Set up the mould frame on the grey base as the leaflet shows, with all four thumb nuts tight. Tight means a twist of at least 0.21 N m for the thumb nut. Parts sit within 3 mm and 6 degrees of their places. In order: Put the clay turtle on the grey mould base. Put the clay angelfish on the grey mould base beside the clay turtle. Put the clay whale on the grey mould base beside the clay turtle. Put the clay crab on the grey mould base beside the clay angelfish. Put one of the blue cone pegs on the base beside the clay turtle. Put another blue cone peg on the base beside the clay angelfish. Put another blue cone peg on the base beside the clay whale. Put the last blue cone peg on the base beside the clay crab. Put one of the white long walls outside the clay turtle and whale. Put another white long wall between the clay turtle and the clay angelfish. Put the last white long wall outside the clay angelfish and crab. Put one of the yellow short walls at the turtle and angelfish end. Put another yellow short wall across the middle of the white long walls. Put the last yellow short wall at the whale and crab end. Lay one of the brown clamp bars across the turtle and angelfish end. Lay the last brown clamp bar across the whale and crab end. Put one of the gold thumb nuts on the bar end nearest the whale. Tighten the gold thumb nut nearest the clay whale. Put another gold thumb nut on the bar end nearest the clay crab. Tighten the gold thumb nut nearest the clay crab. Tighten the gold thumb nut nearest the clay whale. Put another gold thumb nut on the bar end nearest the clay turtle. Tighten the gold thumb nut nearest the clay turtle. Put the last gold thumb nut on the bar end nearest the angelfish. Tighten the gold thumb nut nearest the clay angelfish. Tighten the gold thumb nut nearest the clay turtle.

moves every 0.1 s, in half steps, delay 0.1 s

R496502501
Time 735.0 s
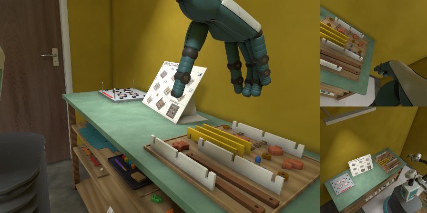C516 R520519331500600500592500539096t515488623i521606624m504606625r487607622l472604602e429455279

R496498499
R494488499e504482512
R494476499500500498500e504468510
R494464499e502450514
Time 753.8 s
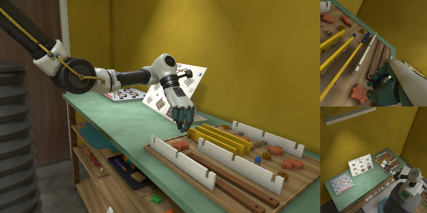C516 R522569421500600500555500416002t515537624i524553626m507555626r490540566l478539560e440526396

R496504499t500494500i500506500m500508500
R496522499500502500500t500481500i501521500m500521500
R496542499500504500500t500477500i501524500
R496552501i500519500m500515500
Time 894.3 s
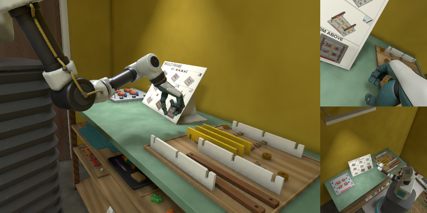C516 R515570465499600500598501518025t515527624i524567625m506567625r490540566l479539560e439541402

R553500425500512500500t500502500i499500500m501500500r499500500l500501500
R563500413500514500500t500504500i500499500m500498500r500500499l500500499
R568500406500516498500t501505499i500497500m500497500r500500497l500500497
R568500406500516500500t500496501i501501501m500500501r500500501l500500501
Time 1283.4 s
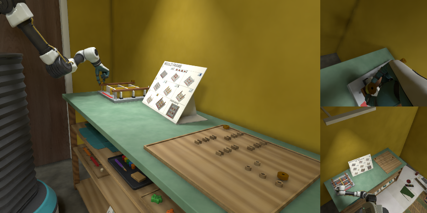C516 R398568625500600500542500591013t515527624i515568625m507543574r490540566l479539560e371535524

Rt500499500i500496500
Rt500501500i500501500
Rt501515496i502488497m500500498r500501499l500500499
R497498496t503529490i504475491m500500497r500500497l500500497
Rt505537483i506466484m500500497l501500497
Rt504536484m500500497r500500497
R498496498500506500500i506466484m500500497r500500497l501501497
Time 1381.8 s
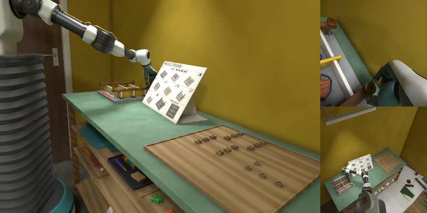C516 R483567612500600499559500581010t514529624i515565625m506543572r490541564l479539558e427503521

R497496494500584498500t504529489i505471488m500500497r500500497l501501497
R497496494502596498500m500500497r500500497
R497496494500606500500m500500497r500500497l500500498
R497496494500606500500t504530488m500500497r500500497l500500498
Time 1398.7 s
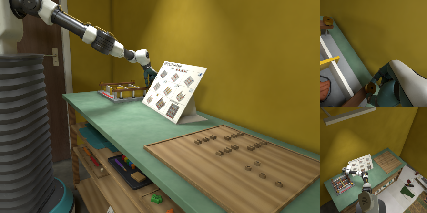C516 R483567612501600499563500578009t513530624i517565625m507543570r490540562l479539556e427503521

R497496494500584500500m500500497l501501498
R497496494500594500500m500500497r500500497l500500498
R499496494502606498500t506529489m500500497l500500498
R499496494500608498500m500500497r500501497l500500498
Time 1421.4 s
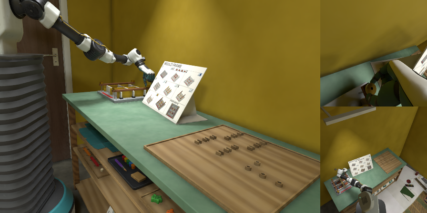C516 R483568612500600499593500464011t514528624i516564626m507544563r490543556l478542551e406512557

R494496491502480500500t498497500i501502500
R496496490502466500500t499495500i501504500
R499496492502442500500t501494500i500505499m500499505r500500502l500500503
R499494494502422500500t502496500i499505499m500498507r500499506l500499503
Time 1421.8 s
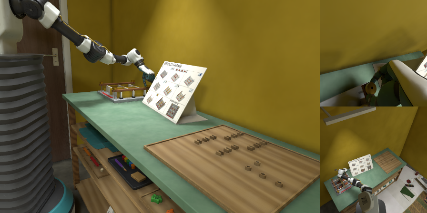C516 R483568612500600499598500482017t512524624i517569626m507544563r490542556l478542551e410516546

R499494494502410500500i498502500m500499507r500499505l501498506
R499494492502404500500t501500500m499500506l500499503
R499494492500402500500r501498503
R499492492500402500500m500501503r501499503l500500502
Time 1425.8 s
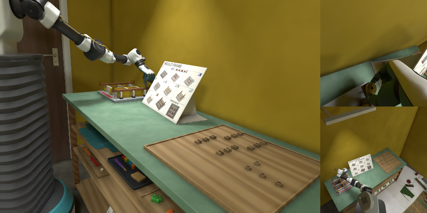C516 R483568612500600499593500464010t515529624i516564626m507545563r490542556l478542551e406512557

hold
R494496489502496500500t503520494i503479493
R494496491502490500500t500505499i500495499
R494496491502478500500t500498500i500501500
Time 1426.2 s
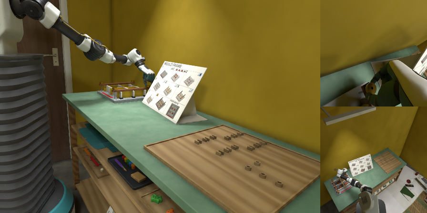C516 R483568612500600499594500467011t516529624i517565626m507545563r490542556l478542551e407513555

R497496492500464500500t500496500i500503500
R499496492500438500500t499493500i500505500m500500501r500499501l500500501
R499496494502418500500i499505499m500499505r500499504l501498503
R499496492502402500500i499503499m500499506r500499503l501498505
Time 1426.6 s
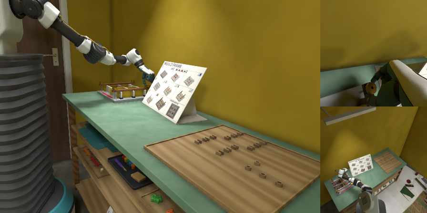C516 R482568612500600498600500504020t515523624i516571626m507545564r490542557l478541552e413516540

R499494492502398500500t500499500m500500506r500499506l500499503
R499492492502400500500i499499500m499500506l500500502
R497492492502408502500t500501500i500499500m499499505l500500502
R499492492502416500500i500499500m500500502r500500502
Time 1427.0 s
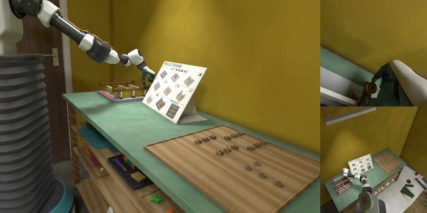C516 R482568612500600499576501565021t515522624i515572625m506544572r490540563l478540556e424508523

R499492492502426500500m500500502r500500502l500500502
R499492492502434500500r500500502l500500502
R499492492502440500500
R497494492502460500500
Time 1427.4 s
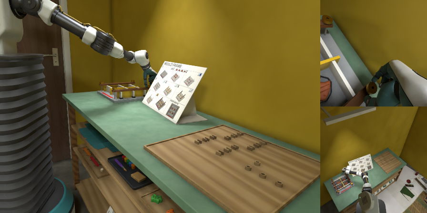C516 R483568612501600499537500593020t515522624i515572625m506543574r490540565l478540559e428501523

R495492493502482500500
R495494493500496500500l501499501
hold
hold
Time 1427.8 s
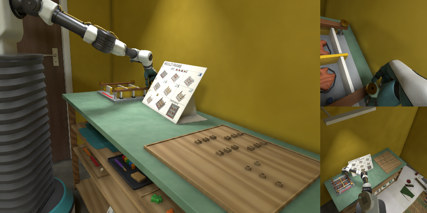C516 R483568612501600500529500596020t515522624i515572625m506543574r490540566l479539560e428501524

hold
Rt500505500i500495500
hold
R496492490t500505500i500495500
Rt500504500i500495500
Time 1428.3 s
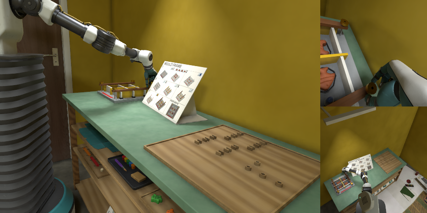C516 R483568612501600499529500596014t515527624i515568625m506543574r490540566l479539560e428501524

Rt500504500i499500500
Rt501510497i501489497m500500499l500500499
Rt502523492i504476491m500500497r500500497l500500498
Rt504535484i507464483l501500497
Rm500500497r500500497
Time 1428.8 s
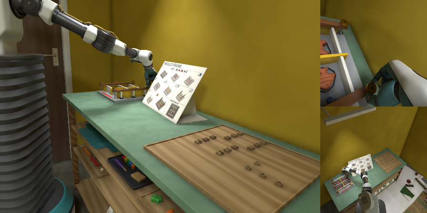C516 R483568612501600499529500596010t516530624i516566625m506544572r490540564l479539558e428500524

Rt503535484i506464483m500500497r500500497l501500497
Ri507465483m500500497
Rm500500497r500500497l500500498
Rm500500497r499500497l500500498
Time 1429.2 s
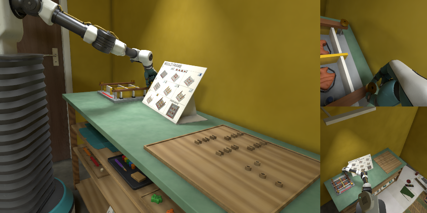C516 R483568612501600499529500596009t515530624i515565625m506544568r491540560l479539555e428500524

hold
Rm500500497r500501498l500501498
hold
hold
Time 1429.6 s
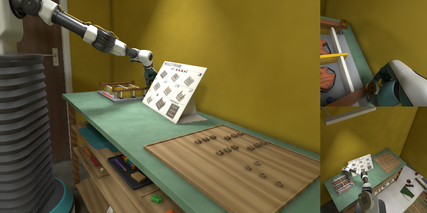C516 R483568612501600499529500596009t515530624i515565625m506544565r490541558l479540552e428500524

R497494492500522500500m500501498r499501499l500501499
R497494492500546500500
R497494492502562498500
R497494492502570498500r500501499l500501499
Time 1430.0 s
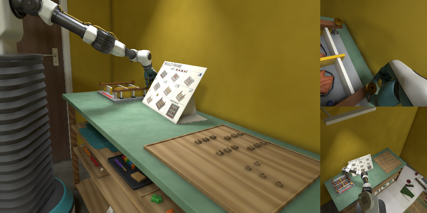C516 R483568612500600499547501588009t514530624i515565625m506545563r490542557l478541552e428503522

R497494492502574498500
R499494494500580500500
R499494494500578500500
R497494494500552498500
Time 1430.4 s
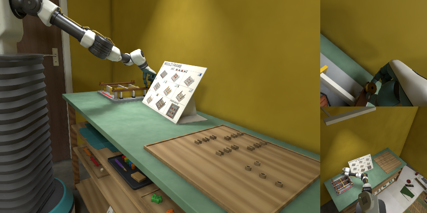C516 R483568612500600499584501554010t514530624i515565625m506545563r490542556l478542551e422511526

R497494494500524498500
hold
hold
R499494492
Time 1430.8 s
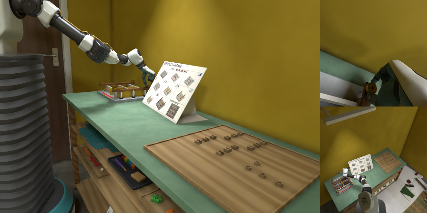C516 R482568612500600499592500539009t513530624i515565625m506545563r490542556l478542551e420513529

hold
R499496492500522500500
R501496492500564500500t507535484r500501500
R499496492500588500500
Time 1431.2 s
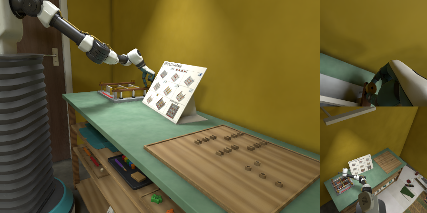C516 R483568612500600499598501522010t514529624i515564625m506545563r490542556l478542551e417515534

R495494493500582498500
R495494493500568498500
R494494491500560498500
R494494491500542498500
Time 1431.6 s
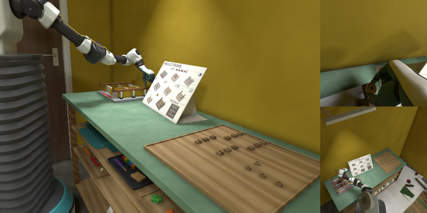C516 R483568612499600499595500467010t515529624i515564625m506545563r490543556l478542551e408514553

hold
R494494489
R494494489500500500500
hold
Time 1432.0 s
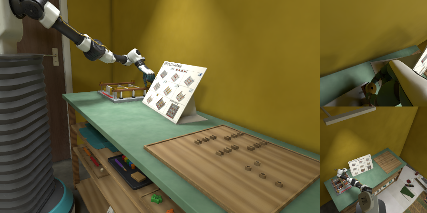C516 R483568612500600499593500464010t515529624i515564625m506545563r490543556l478542551e406512557

hold
R494494491500496500500t503523492i504479492
R494494491500490500500t500504499i500496499
R496494490502480500500t500498500i500502500
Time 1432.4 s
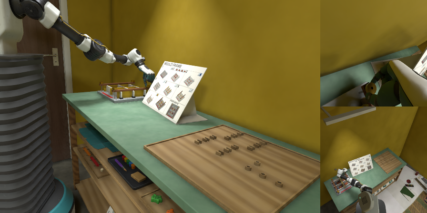C516 R483568612499600498594500467011t515529624i516565625m506545563r490543556l478542551e407512556

R497496492502466500500t500496500i499503500
R499496492502442500500t500493500i500505500m500500502r500499501l500499501
R497496492502422500500t499493500i500506500m500499506r500500503
R497496492502408500500t500497500i500503500m500498507r500499504l501498505
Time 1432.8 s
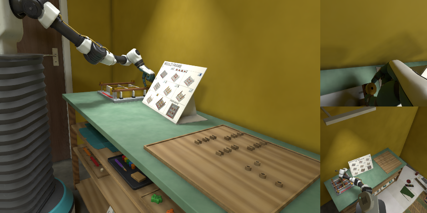C516 R483568612500600499599500510021t515521624i515572625m506544567r490543558l478541552e413516541

R497494492500398500500m500499507r500497505l501499504
R499494492500398500500t500501500i500499500m500500505r500498506
R497492492502406500500t500501500m500501504r500499505l500500502
R497494494504416501500m500500502
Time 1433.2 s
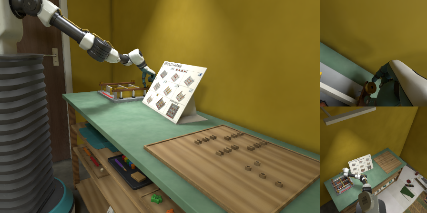C516 R482568612501600498577501564020t515522624i515572625m506543573r490540564l479540556e424508523

R499492494504426499500r500500502l500500502
R499492492502436500500m500500501
R498494490500440500500l500500502
R497494492502458502500
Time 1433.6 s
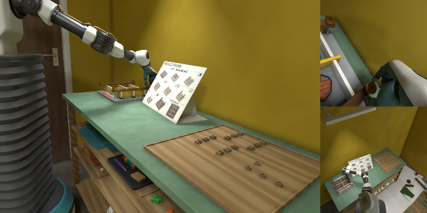C516 R483568612501600499539501592020t515522624i515572625m506543574r490540566l478540558e428501523

R495494495502480500500
R495494493
hold
hold
R496494490
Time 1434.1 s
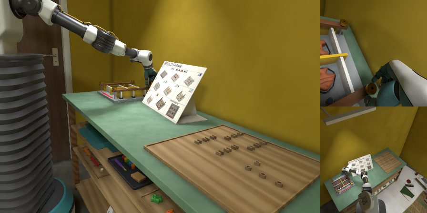C516 R483568612501600499530500595020t515522624i515571625m506543574r490540566l478540559e428501524

Rt500503500i500497500
R496494490500500500500t500505500i500496500
R497494492500498500500i500496500
Rt500504500i500496500
R495494493t500504500i500496500
Rt500501500i500498500
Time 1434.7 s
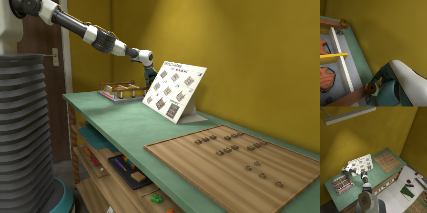C516 R483568612500600499529501596013t515527624i515567625m506543574r490540566l478540559e428501524

Rt500510497i501490497m500500499r500500499l501500500
R494494491502500500500t502524491i503476491m500500497r500500497l501500498
Rt504536484i506465483
Rm500500497r500500497l501500497
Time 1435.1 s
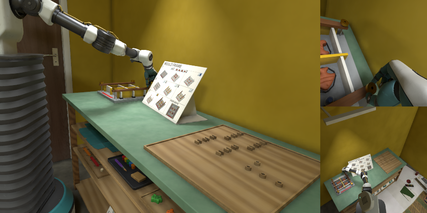C516 R483568612500600500529500596009t515530624i515565625m507543572r490540564l479540557e428500524

Ri507465484m500500497r500500497
Rm500500497r500500497l500500498
R497494492500508498500m500500497r500500497l500500498
R497494492500530498500
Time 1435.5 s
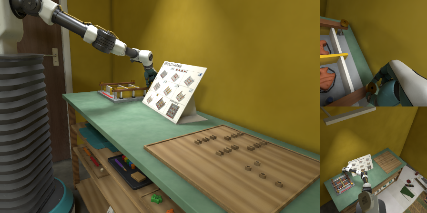C516 R483568612501600499533500595009t515530624i515565625m507543568r490540560l479540554e428500524

R497494492500550500500m500500497r500501497l500501498
R497494492502560500500
R497494492502568500500m500500497l500501498
R497496492500580498500m500501498r499501498
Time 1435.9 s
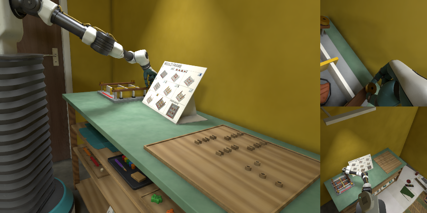C516 R483568612500600500569500573009t514530624i515565625m507544564r490541558l479541552e427504522

R497494494500580498500
R497494494500552498500
Rt506535484m500501499r500502499l500501499
R499494492500504500500
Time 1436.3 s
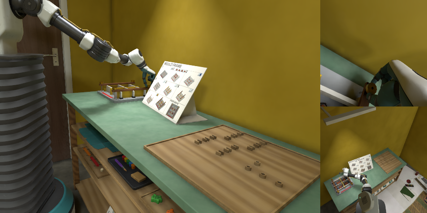C516 R483568612501600499587500549010t513530624i515565625m507545563r490542556l478541551e422511526

hold
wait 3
R501494492
hold
hold
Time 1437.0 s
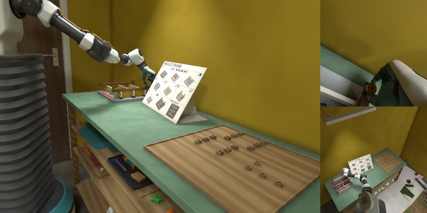C516 R483568612500600499587500549010t514530624i515565625m507545563r490543556l478542551e422511527

R499494492502504500500
R499494492502518500500
R499494492500532498500
R499496492500544498500
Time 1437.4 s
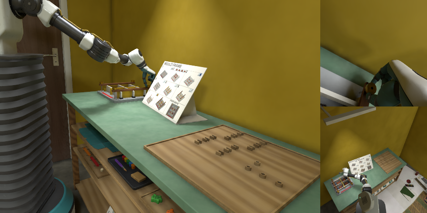C516 R483568612500600500591500542010t514529624i515565625m507545563r490543556l478542551e420513529

R497496494500546500500
R497494492500532500500
hold
R499494492
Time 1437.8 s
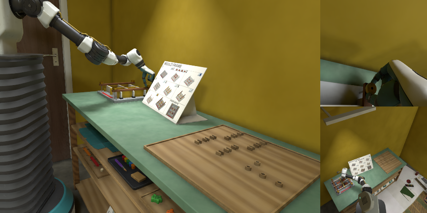C516 R483568612500600499598500519010t514530624i515565625m507545563r490543556l478542551e416515535

hold
hold
R499496492500518498500t507535484i506467484
R499494492500534500500
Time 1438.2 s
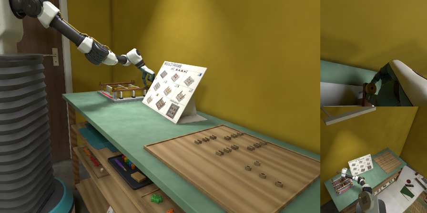C516 R483568612500600499599500515010t514529624i516564625m507545563r490543556l478542551e415516536

R497494492500544500500
R497494492500540500500
R497494492500528498500
Rt509536484
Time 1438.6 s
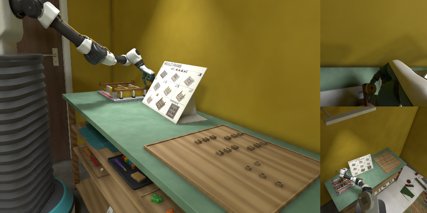C516 R483568612500600499599500490010t513529624i517564625m507545563r490543556l478542551e411516545

hold
hold
R499494492500496500500t505519494i501482494
R499494492500490500500t499500500i500499500
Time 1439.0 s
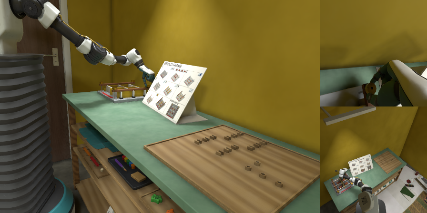C516 R483568612500600499599500489010t513529624i517564625m507545563r490543556l478542551e411516546

R499496492502480500500t499498500i500502500
R499496492502464500500t500497500i501504500
R499496492502436500500t501494499i500507500m500499503r500499502l500499501
R499496492500410500500i499506500m500499506r500497503l501497503
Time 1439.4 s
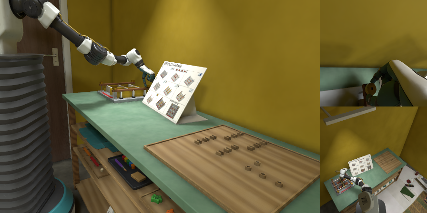C516 R483568612500600499600500508016t513525624i517568625m507545563r490543556l478542551e415516536

R497496492500398500500t502497500i498502500r500498506l500499504
R495494493502398502500t501500501m499500506r500499504l500499503
R495492493502410502500t501501501m499500505l501499505
R497492492502424500500m500499505r500500502
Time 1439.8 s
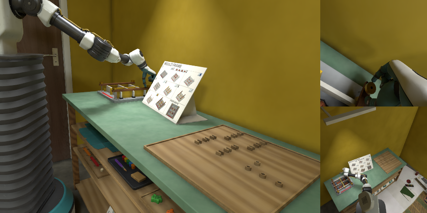C516 R483568612500600498568501573021t514522624i516571625m506544571r490540561l478539556e426506522

R497494492502434500500m500500502r500500502l501500504
R497494494502450500500m500500501r500500502l500500502
R497492494502474502500m500500501r500500502
R495494493r500500502
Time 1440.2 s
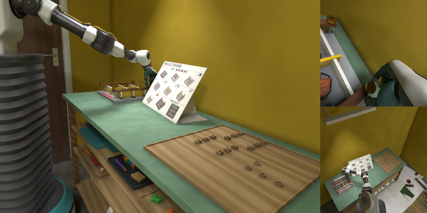C516 R483568612501600499540501591020t515522625i516571625m506544573r490540564l479539559e428501523

Rr500500502
hold
Rt500506500i499496500
hold
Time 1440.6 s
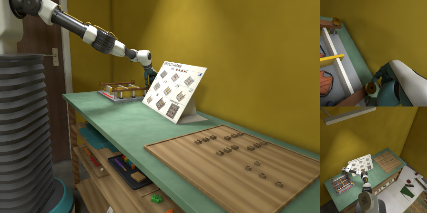C516 R483568612500600499539501592018t515523625i515571625m506543574r490540566l479539559e428501523

R495494493t500506500i500495500
Rt500505500i500495500
Rt500500499i500495500
Rt501508498i501492498m500500499
Rt503522493i504479493m500500497r500500497l500501498
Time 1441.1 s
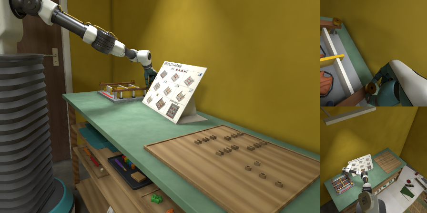C516 R483568612500600499539501592011t515528624i515566626m506543574r490540566l479539559e428501523

Rt504535485i506468485l501500497
Rt504537483i506466483m500500497r500500497l501501497
Rt504537483i506465483m500500497r500500497l501501497
Rm500500497r500500497
Rm500500497r500500497l500500498
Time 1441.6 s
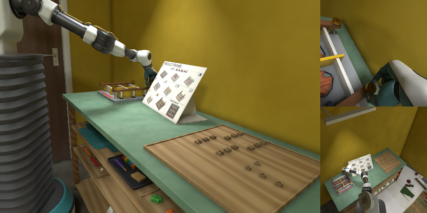C516 R483568612500600499539501592009t515530624i515565625m506543570r490540561l479540555e428501523

Rm500500497r500500497l500500498
hold
R495494493m500500497r500501498l500501498
hold
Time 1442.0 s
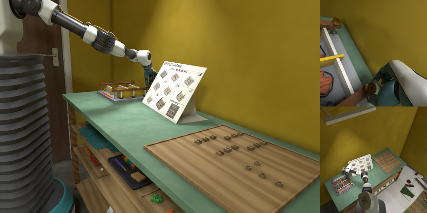C516 R483568612500600499539501592009t515530624i515565625m507543566r490541558l479540553e428501523

hold
R495494493502526498500m500501498r499501499l500501499
R495494493502550498500
R495494493502556498500
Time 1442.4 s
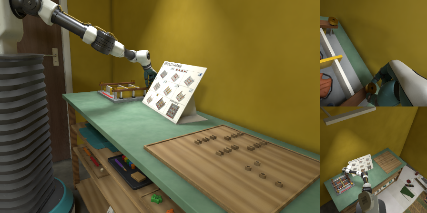C516 R482568612500600500553500585009t512530624i515565625m507544563r490542557l478542551e428503521

R497494492500536500500t509536483r500501499
R499494492500516498500
hold
Rt513536483m500501500
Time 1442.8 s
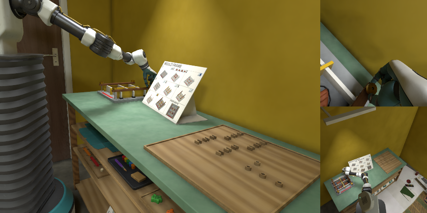C516 R482568612501600499566500575009t509530624i516565625m507545563r490543556l478542551e426505522

R499494492500500500500
hold
R499494492500502500500
R497494492500510500500
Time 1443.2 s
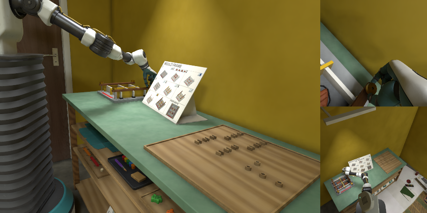C516 R483568612500600499566500575010t511530624i516565625m507545563r490543556l478542551e426505522

R497494492500516500500t513537483
R497494492502518498500
R497494492502516498500
hold
